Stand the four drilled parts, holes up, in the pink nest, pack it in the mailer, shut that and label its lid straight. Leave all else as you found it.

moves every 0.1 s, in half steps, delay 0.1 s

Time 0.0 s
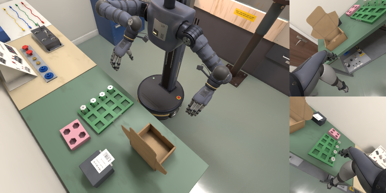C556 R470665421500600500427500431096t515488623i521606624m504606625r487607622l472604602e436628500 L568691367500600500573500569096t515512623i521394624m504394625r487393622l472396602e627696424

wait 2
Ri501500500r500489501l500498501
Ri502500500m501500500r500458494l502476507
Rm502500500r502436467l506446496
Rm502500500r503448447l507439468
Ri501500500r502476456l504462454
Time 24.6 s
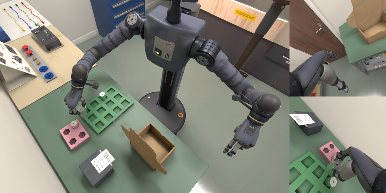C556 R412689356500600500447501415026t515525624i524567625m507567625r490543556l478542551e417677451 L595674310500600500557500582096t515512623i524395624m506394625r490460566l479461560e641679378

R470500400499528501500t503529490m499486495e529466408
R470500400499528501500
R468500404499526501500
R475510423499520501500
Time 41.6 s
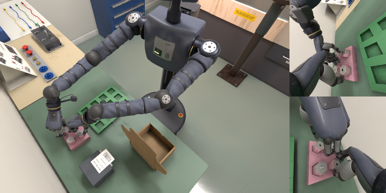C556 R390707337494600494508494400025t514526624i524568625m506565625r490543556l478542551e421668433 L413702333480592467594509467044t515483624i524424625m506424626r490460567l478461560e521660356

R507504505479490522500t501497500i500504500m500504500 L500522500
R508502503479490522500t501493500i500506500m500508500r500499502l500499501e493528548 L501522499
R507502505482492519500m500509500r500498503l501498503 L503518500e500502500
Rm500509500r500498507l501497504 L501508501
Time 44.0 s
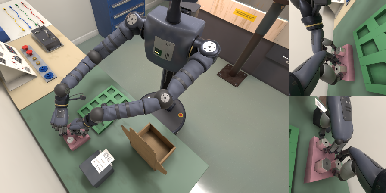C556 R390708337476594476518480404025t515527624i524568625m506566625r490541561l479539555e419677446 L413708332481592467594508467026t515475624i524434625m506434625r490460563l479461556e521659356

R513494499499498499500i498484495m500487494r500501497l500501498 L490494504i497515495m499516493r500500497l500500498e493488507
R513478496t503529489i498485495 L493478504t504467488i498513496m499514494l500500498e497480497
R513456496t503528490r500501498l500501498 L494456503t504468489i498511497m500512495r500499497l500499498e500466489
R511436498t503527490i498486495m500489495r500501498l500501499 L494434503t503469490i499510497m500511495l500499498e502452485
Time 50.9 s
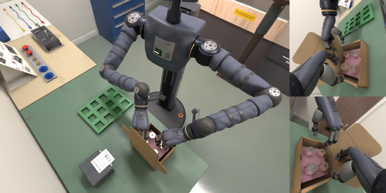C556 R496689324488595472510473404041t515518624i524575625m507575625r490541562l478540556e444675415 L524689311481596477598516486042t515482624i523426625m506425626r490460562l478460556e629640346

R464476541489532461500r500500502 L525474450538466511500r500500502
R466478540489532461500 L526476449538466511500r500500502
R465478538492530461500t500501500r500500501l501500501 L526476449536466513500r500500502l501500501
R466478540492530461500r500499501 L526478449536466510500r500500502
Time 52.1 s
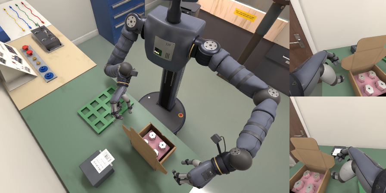C556 R475674344537570439425485436041t515519624i524575625m507575625r490540566l479539559e443698440 L535673282450580532567513573041t515481624i523426625m506425626r490460566l478461560e626640344

R473492454491526467500e489482480 L451488477529472508500
R486494470494516481500e492486486 L469492488517482506500
R495498491497506494500 L489496497
R501498501 L500498503
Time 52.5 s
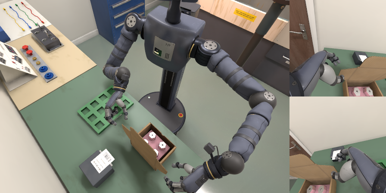C556 R470672335540558429413500451041t515519624i524575625m507575625r490540566l479539559e442696437 L525670277438569537552500586041t515481624i523426625m506425626r490460566l478461560e621639340

hold
hold
hold
L500502500
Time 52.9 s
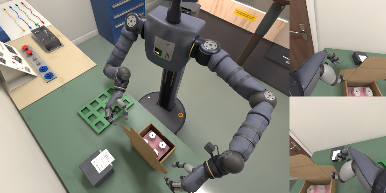C556 R470672335540557428413500452041t515519624i524575625m507575625r490540566l479539559e442696437 L525670278438569537551500586041t515481624i523426625m506425626r490460566l478461560e621639340

R501498499 L500502500
hold
hold
hold
R507506496t500504500i500495500m500495500e499498499 L494506505t500495500i500504500m500505500
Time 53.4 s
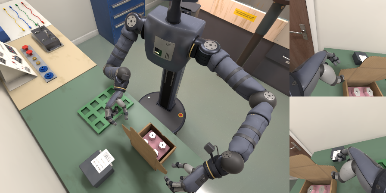C556 R470672335540558428413500451041t515519624i524575625m507575625r490540566l479539559e442696437 L525671277438569537552500586041t515481624i523426625m506425626r490460566l478461560e620639340

R514512492500502500500e496494496 L490514512501502499500
R515516486i500495500m500495500e492490494 L485520514t500495500i500504500m500506500
R512518481t499503500i500495500m500495500e496492493 L483520511t500495500i500504500m500506500
R509516481t499503500i500495500m500495500 L483518511t500496500i500504500m500506500
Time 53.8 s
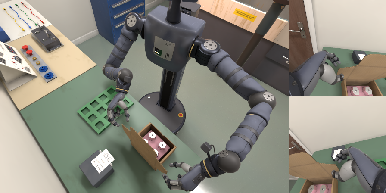C556 R473674333539557428412500452032t516522624i524570625m507570625r490540566l479539559e442695436 L523673280439569538552500585032t515477624i523429625m506430626r490460566l478461560e620640340

R509514483i500495500m500495500 L485516511t500496500i500504500m500506500
R508510488t500503500i500495500m500495500 L488512508t500495500i500504500m500506500
R506508492t500503500i500495500m500495500 L494510505t500495500i500504500m500506500
Rt500504500i500495500m500495500 L497504503t500495500i500504500m500506500
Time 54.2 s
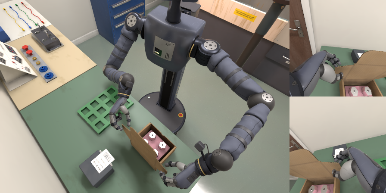C556 R474677329539558428412500452024t515525624i524564625m507564625r490540566l479539559e443695434 L520677281439570538552500585021t515472625i523434625m506438626r490460566l478461560e619641340

Rt500504500i500495500m500495500 L499500501t500495500i500504500m500506500
R500498500t500504500i500495500m500495500 Lt500495500i500504500m500506500
Rt500504500i500495500m500494500 Lt500495500i500504500m500506499
Rt500504500i500494500m500494500 Lt500495500i500505500
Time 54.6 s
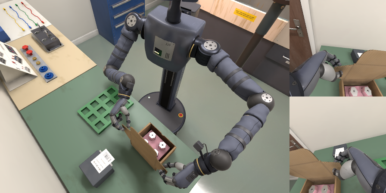C556 R475678329539558428412500452013t515530624i524558626m507558626r490540566l479539559e444695434 L519678282439570538552500585009t515466625i523439625m506445626r490460566l478461560e619641340

Rt500504501i500494500m500494500 Lt500499500i500505500m500501499
Rt500504500 Li500505500
Rt500505500m500500499 Li500505500
R500500500t500506500 L500500500t500497499
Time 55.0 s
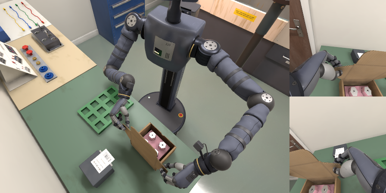C556 R475678329539558428412500452002t515534625i524552626m507552626r490540566l479539559e444695434 L519678282439570538552500585004t515464625i524445625m506446626r490460566l478461560e619641340

Rt501512496i498494497m499492496r500500499l500500499 Lt501485495i499505498m500506497r500500499l500500499
Rt502523491i496488495m498485493r500500497l500500497 Lt503474489i498509495m499512493r500500497l501500497
Rt504531484i495483492m498480490 Lt504467484i497513493m498517490
Rr500500497 L501498499r500500497l501499497
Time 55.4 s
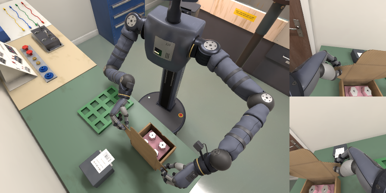C556 R475678328539558428412500452000t515537624i523550625m507551625r490540565l479539558e444695434 L519678282439570538552500585000t515461624i523449625m506446625r490460565l479461558e619641340

Rt504532484i496483492m496482490r500500497l501501498 Lt504470485m498517490r500500497l501499497
Rl501501498
Rm498482489r500500497l501501498 Lr500500497l500500498
R508502506496508504500r500501497l500500498 L505498506500492500500r500500497l500500498
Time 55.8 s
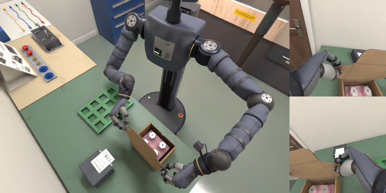C556 R475678328539558428412500452000t515538624i523549625m507550626r490540561l479540555e444695434 L519678282439570538552499585000t515460624i525449624m507447625r490460561l479460554e619641340

R521502514488522511500 L515498516500478500500
R533504518484530515500i495484492r500501497l500500498 L519498529500468500500
R542504516481534515500 L517498536500466500500t505470485r500499498l500499499
R545504507478534515500e559518481 L507498540500468500500
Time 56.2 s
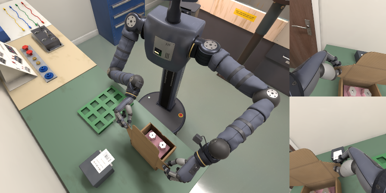C556 R478678331521553418406489468000t515538624i524549625m507550626r490541558l478541553e449698433 L522678285434570526536500593000t514460624i525450624m507446625r490460558l479460553e625639343

R548504499477534513500r500501499l500501499e562512475 L495500545501470501500e523486519
R550502492475532512500e558500465 L484500548501470501500m498518490r499499499l500499499
R547504486474532510500i494481491m498487493r500502499l500501499e544482454 L480498546500470500500i494515492m498515491
R543504485474532508500e536468445 L479500542500470500500
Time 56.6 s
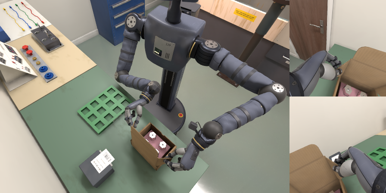C556 R486678331493539408403477497000t518537624i524552626m506547624r490542556l478541551e462701429 L523678292429570509512500599000t517461624i525447625m506449624r490459557l478459551e632636348

R540506485477532505500t499533484i494479490m498489494e540462441 L479500539500470500500m499513493r500498499
R539506486479532501500e547460442 L480502537501470501500
R534504487482526498500e547464451 L480504537501472501500t501471485i500519491m499515492
R525500488487512498500t495532484m497486492e529478473 L480502532501480501500
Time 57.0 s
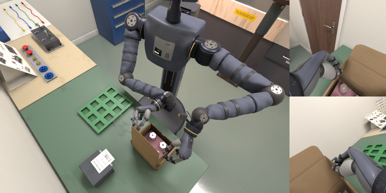C556 R491679330467524409407476528000t521538624i524553626m508549625r490543556l478542551e470694417 L522678297430570489485501599000t519460624i520445625m507447625r490457556l478458551e630637347

L482500522503494503500t498472486m498516491
hold
L487502512504506502500
L488502511t497472486i502521490
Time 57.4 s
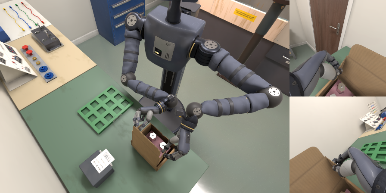C556 R492679329462521410408478533000t519538624i523553626m506549625r490543556l478542551e474691414 L521678299430570482476502597000t519460624i517444625m505447625r490457556l478458551e628638345

Rt496531484i494477489
R506498495 L484502512t496473487i501519492
R502498496500496500500 L478500512i499518492 B499500503
R500498494t495531484i494480491m498486493 L474500510503510500500t495473486i500522490 B498500508
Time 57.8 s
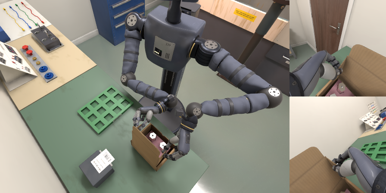C556 R491679329462521410408478533000t519538624i524553626m506549625r490543556l478542551e474691414 L521678299431570482476501597000t519459623i517444625m505447625r490457556l478458551e627638345

R497498494 L474502508t494473487i502522490 B497500512
R495498491499496501500 L470500506503510503500i502520491 B497500516
R490498493499498501500 L463500507503512503500t493473486i500518492 B496500518
R483498494499498501500t493531484m497486493 L453500508503514503500 B496500520
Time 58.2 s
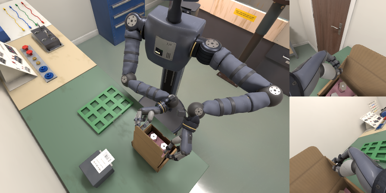C556 R494679328464521409408478532000t519538624i526553626m507550625r490543556l478542551e475691413 L524678298431570481474501597000t519459624i519444625m506447625r490457556l478458551e629638347

R476498498499500501500 L447500508503514503500t492473486i501522490 B496500521
R473498498500500500500 L443500509501514501500 B496500521
R472498499500500500500 L440500509501516501500t491474487i500519492 B495500520
R472498499500500503500e474496502 L440500509503516503500e461494476 B495500519
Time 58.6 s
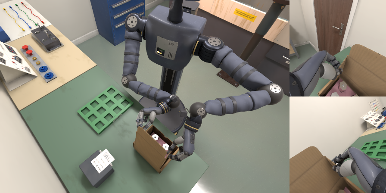C556 R496679327465521409407479531000t519537624i526553626m508550626r490543556l478542551e475692411 L526678298432570479473501596000t519459624i521443625m506447625r490457556l478458551e631638349

R475498499500500503500 L443500512503514503500t490474486i500518492 B496500516
R477498499500500500500 L446500512501514501500i499522490 B497500513
R480498499500500500500t492531484m497487493 L449500512501514501500t489474486i500519492 B498500509
R486498499t501533484m497484490 L451500515503514503500t501470484i496519492 B499500505
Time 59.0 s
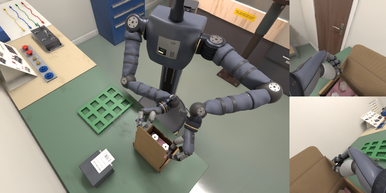C556 R495679328464521409407479531000t519537624i526553626m508550626r490543556l478542551e474692410 L526678298432570479472501596000t519459624i524442626m506448625r490457556l478458551e630637351

R490498498499496501500 L457500518503514503500
R493498498500496500500 L463498518501514501500
R496496498501496501500 L473500515t498471485
R500496497501496501500 L478500515
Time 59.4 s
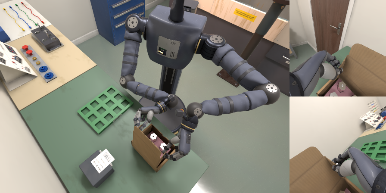C556 R492679329463521410408479533000t520538624i526553627m506549625r490543556l478542551e472692411 L522678298431570482475501597000t522458623i522441626m505447625r490457556l478458551e627638349

hold
R506498495 Lt496472485
L487500512503508503500
Rt498532484
hold
Lt495472485
R512500495497498503500 L490502515
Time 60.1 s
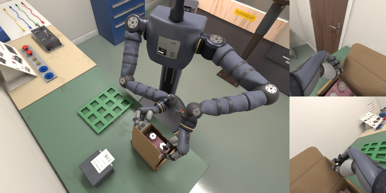C556 R491679329462521410408478533000t520538624i526553626m506549625r490543556l478542551e472692411 L521678299431570482476501597000t522458623i521441626m505447625r490457556l478458551e626638349

R523506495496502504500 L499512523504512504500
R533514500495504507500 L507522529503514506500t494472485
R536524510495500507500e532518511 L513530534504514504500
R538532517497494506500e523526522 L513540534506514503500
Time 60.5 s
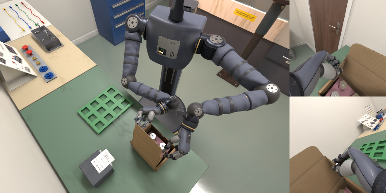C556 R494681330457518411411477538000t520538624i526553627m506549625r490543556l478542551e476692410 L523680300430569483478502598000t520458623i521441626m506447625r490457556l478458551e629639350

R533538518498488507500t497532484 L513546532506514500500
R528542515501486510500 L513552526506514500500
R521548514507482510500 L515554519507514499500
R517544509508480509500 L512548510507514499500
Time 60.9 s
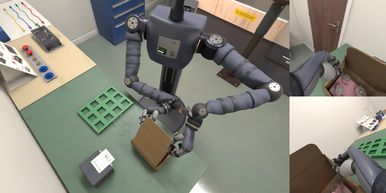C556 R499686335458512410411474538000t519538624i527554627m506550626r490543556l478542551e479698415 L527685304428568485482502598001t518459623i521440626m506446626r490457556l478458551e635642354

R510528502 L503534506t497472485i499520492m499518489
Ri490477490
hold
Lt498471485i499518493m500517490
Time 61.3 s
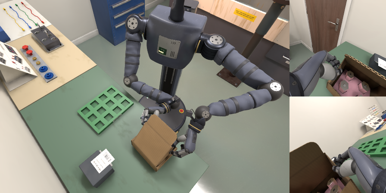C556 R501692338463511408410469532001t519537624i528555627m506550626r490543556l478542551e477700418 L531690306427568488486502599000t517460623i522442626m505447625r490457556l478458551e638643357

R504510496 L491518505
R507520499 L494524508
R508524500 L494528511t495470485i496516494m500514492
Ri490476489m498484491
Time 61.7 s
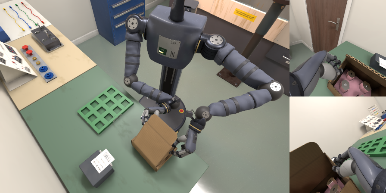C556 R502693338463511408410469532001t518537624i528555627m506550626r490543556l478542551e477700419 L532692306428568488485501599000t520460624i526442626m505449624r490457556l478458551e638643357

L488518508i496515494
Ri490475488
hold
Rt499530486i492477490m497486492 Lt498475489i497513495m500511494
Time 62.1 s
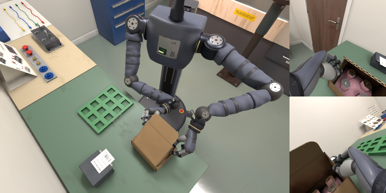C556 R502695338463512408410469531000t518537624i526554627m507550626r490543556l478542551e478701419 L532693306428568488485501599001t519461624i525441626m505449624r490457556l478458551e638644357

Rt498527488i493480491m498488493 L490512507t498490497i499505499m500504498
R503504494t497524490i494481492m498489494 Lt500501500i500499500m500499500
Rt497522491i494482492m498490494 L493514507t500502500i500498500m500498500
Rt497521492i494482493m500491495 Lt499503499i500498499m500496500
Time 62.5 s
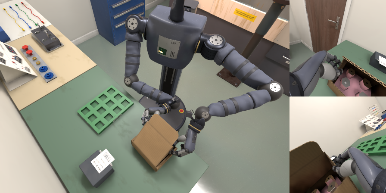C556 R502695338464513408410469531000t518537624i525554627m507549626r490543556l478542551e478701419 L532694307427568490487501599003t520462624i525439627m505448624r490457556l478458551e638644357

Rt496520492i497484494m499492496 L503508506t499504499i500497499m499495500
Rm500492496 L510500510t497512500i500492499m500487501r500501502l500501503
Rt495520492m500495497 L518488513t497520501i500485499m500479501r500502506
Rm500497498 L528474512t497525501i498478498m501474501r500501504l501502506
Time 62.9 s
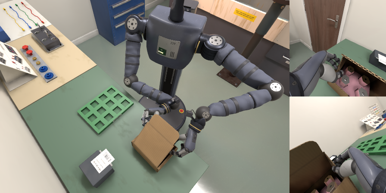C556 R502695338465513407410469530000t519535625i527552626m505546624r490543556l478542551e477701419 L533694309428569492488499599020t518470624i526431626m505439625r490458557l478459552e640644358

Rm501497498 L542452504499502499500t498522501i498473497m501478501r500503504
Rt495520492m500498499 L554434496499504496500t499514500i498486499m501485500r500502504l500500503
Ri494487495m500499500 L541428500493514487500i499498501l500500502
L521430511487526477500l500500502
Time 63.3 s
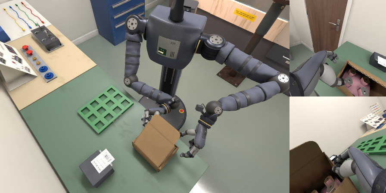C556 R502695338465514407410469529000t519534625i526551626m506546624r490543556l478542551e477701419 L542683309429570493491501600070t516495625i524406624m506413626r490461563l478460557e648640365

Re496500501 L506432516481534471500i500504501r500499502e510472510
L498434518479538468500
L494436522480538467500
L492438524480538467500
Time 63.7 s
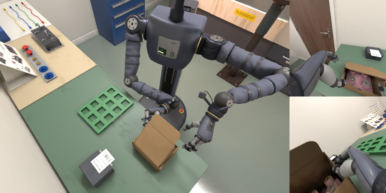C556 R502695338466514407409469529000t518535625i525552626m506547625r490543556l478542551e477701419 L544668313445584498518514597070t515496625i523411625m506411625r490460565l478461559e650634368

L481444521480538467500
L461454517481536468500
L437464512481534471500
L415476508483532472500e423456441
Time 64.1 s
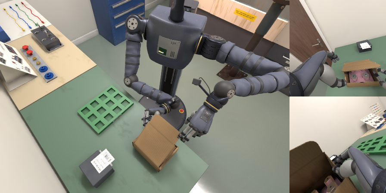C556 R502695338466514407410469529000t517535625i525552626m506547625r490543556l478542551e477701419 L539657318466594497548520586070t515496625i523411625m506411625r490460566l478461559e645629363

L401482505484530474500
L398488505485526475500
L418504503488520481500
L443522498490514490500
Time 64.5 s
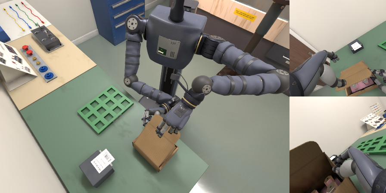C556 R502695338466514407409469529000t517534625i525552626m506547625r490543556l478542551e477701419 L518654319484598491568517571070t515496625i523411625m506411625r490460566l478461559e626620350

L468538492496506496500
L485544490
L493532493
L497512497499500501500
